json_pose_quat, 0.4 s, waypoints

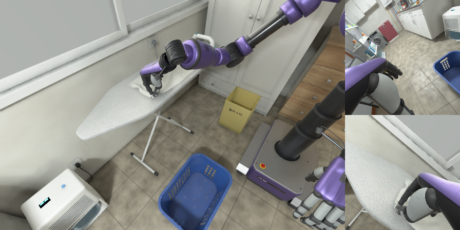R 670 -904 928, -1 0 -100, 1 -100 0, 0, tips 26 71 216, 30 97 218, 12 79 110, -17 75 98, -39 74 89. L 662 -5 791, 0 0 -100, -100 0 0, 168, tips 26 18 216, 37 -182 218, 7 -183 219, -22 -184 213, -49 -181 180. Camera 1195 -331 1591, -51 -42 -75, -62 78 -1
{"right": {"position": [0.670, -0.904, 0.928], "rotation": [0.002, 1.000, 0.003, -0.007], "gripper": 0.000, "thumb": [0.026, 0.071, 0.216], "index": [0.030, 0.097, 0.218], "middle": [0.012, 0.079, 0.110], "ring": [-0.017, 0.075, 0.098], "little": [-0.039, 0.074, 0.089]}, "left": {"position": [0.662, -0.005, 0.791], "rotation": [0.001, 0.707, -0.707, 0.000], "gripper": 0.168, "thumb": [0.026, 0.018, 0.216], "index": [0.037, -0.182, 0.218], "middle": [0.007, -0.183, 0.219], "ring": [-0.022, -0.184, 0.213], "little": [-0.049, -0.181, 0.180]}}

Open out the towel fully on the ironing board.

{"right": {"position": [0.674, -0.908, 0.908], "rotation": [0.003, 1.000, 0.005, 0.000], "thumb": [0.030, 0.099, 0.205], "index": [0.033, 0.072, 0.208], "ring": [-0.018, 0.075, 0.098], "little": [-0.038, 0.074, 0.089]}, "left": {"position": [0.662, -0.004, 0.792]}}
